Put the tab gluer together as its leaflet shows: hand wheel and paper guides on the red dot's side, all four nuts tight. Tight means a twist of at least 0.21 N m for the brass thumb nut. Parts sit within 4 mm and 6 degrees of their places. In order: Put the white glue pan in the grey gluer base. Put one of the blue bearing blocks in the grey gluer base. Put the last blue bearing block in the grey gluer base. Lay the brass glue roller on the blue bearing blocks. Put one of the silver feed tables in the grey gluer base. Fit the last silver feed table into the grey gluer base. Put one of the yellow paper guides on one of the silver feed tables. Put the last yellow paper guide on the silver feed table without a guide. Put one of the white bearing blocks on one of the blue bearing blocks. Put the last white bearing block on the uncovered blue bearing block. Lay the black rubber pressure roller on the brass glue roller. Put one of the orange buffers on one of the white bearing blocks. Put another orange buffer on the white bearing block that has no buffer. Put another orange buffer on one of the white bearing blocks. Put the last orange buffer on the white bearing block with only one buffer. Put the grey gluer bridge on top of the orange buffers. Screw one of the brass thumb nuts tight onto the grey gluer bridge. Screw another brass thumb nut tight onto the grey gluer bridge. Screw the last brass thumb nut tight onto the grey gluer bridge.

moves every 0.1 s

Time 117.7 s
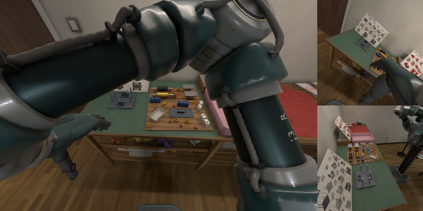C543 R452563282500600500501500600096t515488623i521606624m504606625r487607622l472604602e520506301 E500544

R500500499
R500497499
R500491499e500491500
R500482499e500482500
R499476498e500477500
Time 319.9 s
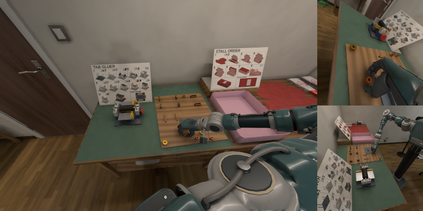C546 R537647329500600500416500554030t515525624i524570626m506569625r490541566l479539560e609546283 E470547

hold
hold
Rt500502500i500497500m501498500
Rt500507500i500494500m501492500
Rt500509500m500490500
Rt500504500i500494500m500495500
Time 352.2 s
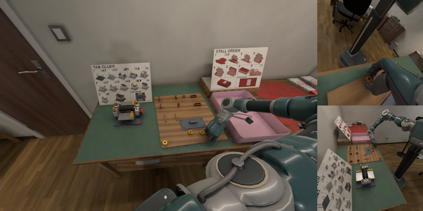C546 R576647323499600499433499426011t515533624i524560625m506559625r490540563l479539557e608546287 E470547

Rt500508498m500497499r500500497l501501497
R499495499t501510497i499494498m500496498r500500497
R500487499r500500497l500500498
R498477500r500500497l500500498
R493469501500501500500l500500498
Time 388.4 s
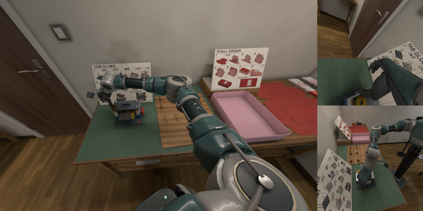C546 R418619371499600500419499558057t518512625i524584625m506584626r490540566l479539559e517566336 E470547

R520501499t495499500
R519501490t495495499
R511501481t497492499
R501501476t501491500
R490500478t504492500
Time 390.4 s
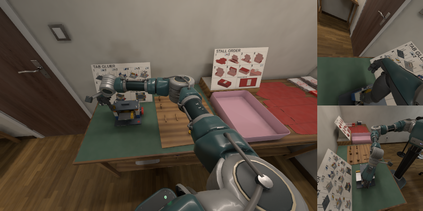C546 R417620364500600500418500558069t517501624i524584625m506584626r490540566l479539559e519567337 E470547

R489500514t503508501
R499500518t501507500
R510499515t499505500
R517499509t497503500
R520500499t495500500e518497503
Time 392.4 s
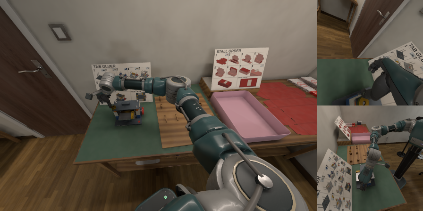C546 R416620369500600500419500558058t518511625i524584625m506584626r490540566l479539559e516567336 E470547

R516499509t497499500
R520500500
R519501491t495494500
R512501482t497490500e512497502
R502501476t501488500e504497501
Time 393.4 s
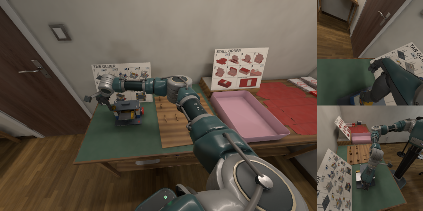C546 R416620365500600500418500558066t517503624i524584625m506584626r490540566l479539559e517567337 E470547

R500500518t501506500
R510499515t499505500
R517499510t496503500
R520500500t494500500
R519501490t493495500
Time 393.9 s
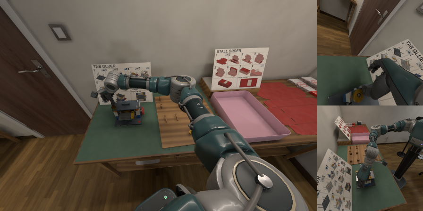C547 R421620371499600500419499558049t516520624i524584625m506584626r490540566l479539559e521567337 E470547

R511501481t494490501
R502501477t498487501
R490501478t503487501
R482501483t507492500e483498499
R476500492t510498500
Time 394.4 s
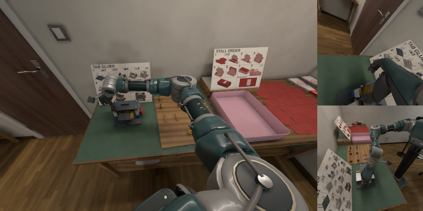C546 R419620364500600500419500558070t510499624i524584625m506584626r490540566l479539559e521567337 E470547

R476499503t510506501
R485499515t505508500
R499500521t501506500
R515499520t498504500
R525499512
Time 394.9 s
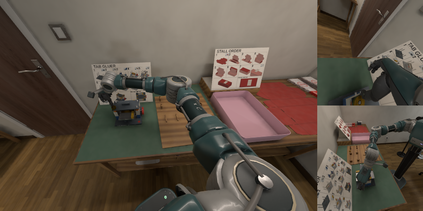C546 R417620371500600500419500558061t517508624i524584625m506584626r490540566l479539559e517567336 E470547

R525499496
R519500482
R506500477
R494500480
R485500484e487499499
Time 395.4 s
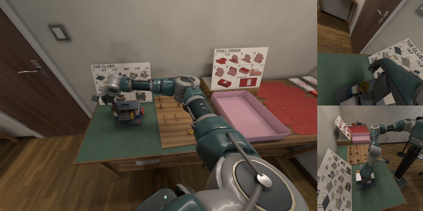C546 R423620366499600500419499558062t512507624i524584625m506584626r490540566l479539559e525567337 E470547

R480500488e482496499
R476499496t506506501e478499497
R476499505t505510501
R485499516t502510501
R499500522t500503500
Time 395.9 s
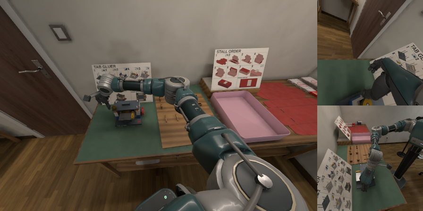C546 R414621368500600500419500558057t517512625i524584625m506584626r490540566l479539559e516567336 E470547

R515498520t498499500
R525498512
R526499496
R519500483
R509500484t500499500
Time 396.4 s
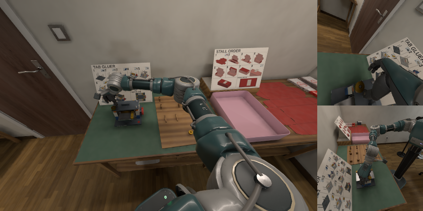C546 R424621369499600500419499558059t514510625i524584625m506584626r490540566l479539559e525568337 E470547

R502500492e502497501
Rt502499500
hold
R500499497t502502500i500497500m500497500
R499499490t501505500i500495500m500495500
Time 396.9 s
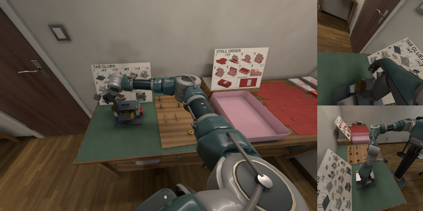C546 R425621368500600500419500558059t514509625i524584625m506583626r490540566l479539559e526567337 E470547

R497499482i500495500m500495500
R491499481t503504500i500495500m500494500
R486499485t504500500i500499500m500499500
R493500488t504511499i500496499m500496498r500500499l500500499
R505500489t503525496i499490498m500490497r500500497l500500498
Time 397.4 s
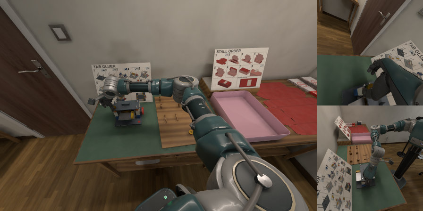C546 R422621361500600500419500558043t515517624i524576625m506575624r490540565l478539559e524567337 E470547

R517500496t503538489i498481496m499482494l501500497
R519500503500497500500t502528492i499485497m499487496r500500497l501501497
R513500505500484499500t497483504i501508502m500509503r500500502l500500502e515494501
R507500505501470499500t493469507m501513505r500500502l500500503e509493501
R504500505501463500500t490464506m501512503l500500502e503498500
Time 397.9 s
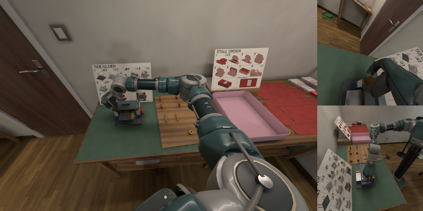C546 R428621361500600500408500538031t519526624i523572625m506573625r490540564l479539558e531566338 E470547

R501500502500461501500t494482501m500503501r500500502l500500501
R499499499500461500500t499501500m500499500
R499500497501459500500t502508500
R499500498501459501500
R499499498500472501500
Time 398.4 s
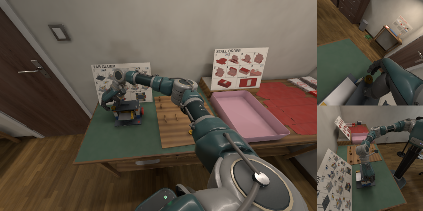C546 R428621361499600500407499462043t515517625i524575625m507575626r490540566l478539559e523570336 E470547

hold
hold
hold
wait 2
R500499499501500500500t500503500i500497500m500496500
Rt500509500i500492500m500491500
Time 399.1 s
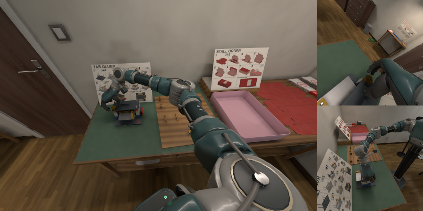C546 R428621361499600500409499458041t515518625i524574625m507574626r490540566l478539559e520571336 E470547

R500499499501500500500t500512500i500488500m500487500
Rt500513499i500488500m500487499
Rt500506500i500495500m500494500
R500500499500501499500t500506498i499498499m499496498
R500500499500506500500t502520493i498492497m499490495r500500497l500500498
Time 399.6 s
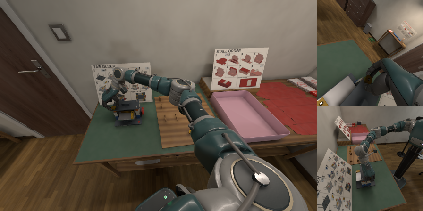C546 R428620362499600501409500459021t515527625i524564626m506564626r490540566l478539559e520570336 E470547

R500500499500511500500t503532487i498485495m499484492l501500497
R500499499501514500500t503532487i498486495r500500497
R500499499501515500500t502525491i498488496m499486494r500500497l501501497e512494502
R500498499500516500500t502524491i498490496m499487494r500500497
R500499499500515500500t502525491i498489496m499486494r500500497l500500498
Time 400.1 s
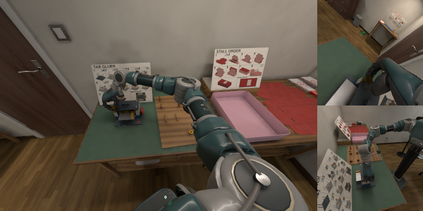C546 R428621361500600501402500479018t515530624i524562625m506564626r490540562l479540555e526569337 E470547

R500499499500515501500t503529489i498487496m500484493r500500497l500500498
R500498499500515501500t503525491i498489496m500486494l500500498
R500498499500515500500t502524491m500487494r500501497l500501498
R500499499500515500500t503525491m499486494
R500499499500515500500l500501499
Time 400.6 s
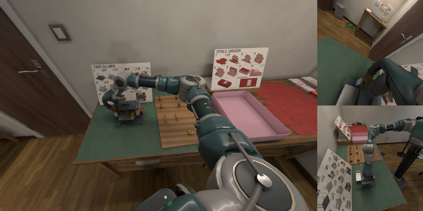C546 R428621361499600501400499507018t515530624i524562625m507564626r491541558l479540552e531567337 E470547

R500498499500514500500t504528489i498487496m499484493r499501499l500501499
R500498499500509500500t504531487i498485495m499482492
R500498499501504500500t505533486i497485494m499481491r499502499
hold
hold
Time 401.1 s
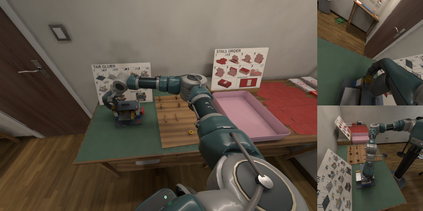C546 R428621361499600501403499523018t514530624i523562625m507564626r490543556l478542551e532566338 E470547

R500499499500505500500e498495501
R500499499500511500500
R500498499500514500500
R500498499500514500500
R500499499500514500500
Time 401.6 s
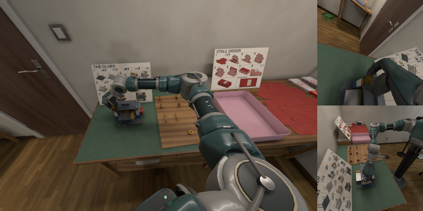C546 R428621361499600501407499538018t514530624i523562625m507564626r490543556l478542551e532564338 E470547

R501498499500514500500
R501498499500514500500
R501499499500514500500
R501499499500514500500
R501498499500513499500
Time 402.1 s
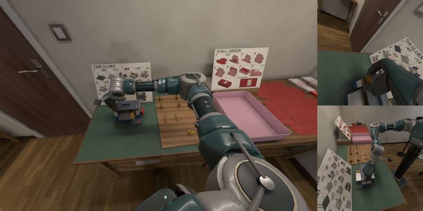C546 R428621361499600501421498561018t513530624i523561625m507564626r490543556l478542551e530564338 E470547

R501498499500508499500t508532486i498486495
hold
R501499499500501500500
hold
hold
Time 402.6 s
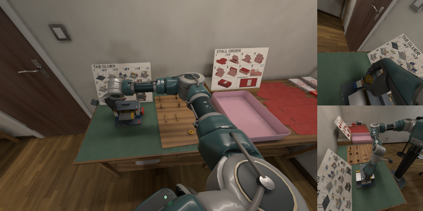C546 R428621361499600501426499567018t514530624i524562625m507564626r490543556l478542551e529564338 E470547

R500499499500506499500
R500499499500512499500
R500499499500515500500e490497500
R501499499500515500500t507531487
R501499498500515500500
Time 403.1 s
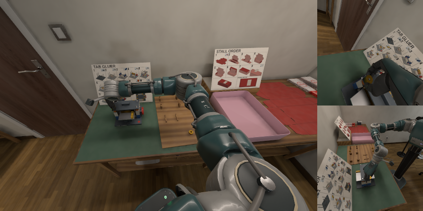C546 R428621361499600501439499580018t514530624i524561625m507564626r490543556l478542551e526564338 E470547

R501499498500515500500
R501499499500516499500t509530487i497487495
R501499499500516499500
R501499498500515500500
R501499498500514500500
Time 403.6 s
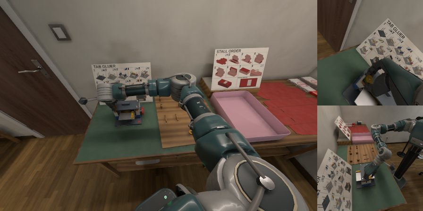C546 R428620361499600502463498593018t513530624i523561625m508565626r490543556l478542551e521565337 E470547

R501499498499510499500
Rt510530487i498487495m497479489
hold
hold
R501499498500506500500t509531486i497486494m502482491
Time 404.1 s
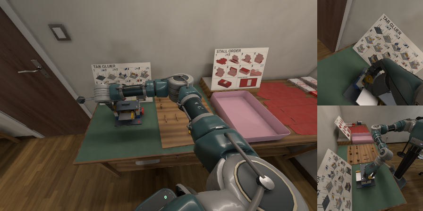C546 R428620361500600501470499596016t515531624i524562625m503562625r490543556l478542551e519565337 E470547

R500499499500512500500
R500499499500515500500t508531486i496484494m502483492
R500499498500514499500e485500497
R500499498500509499500
R500499498500504500500
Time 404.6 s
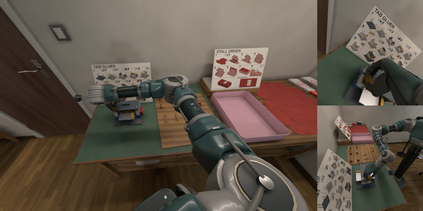C546 R428621361500600501490499600017t513531624i525562625m506564625r490543556l478542551e514566336 E470547

Rt511532486m499480491
hold
R500499498500502500500
R500499498500507500500t512531486m498480490
R499499498500512500500
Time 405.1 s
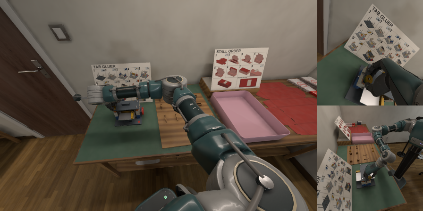C546 R428621361499600502496498600017t513531624i525562625m506564625r490543556l478542551e513566335 E470547

R499499498499514500500
R500499498499514500500
R500499498500510500500
Rt514531486
hold
hold
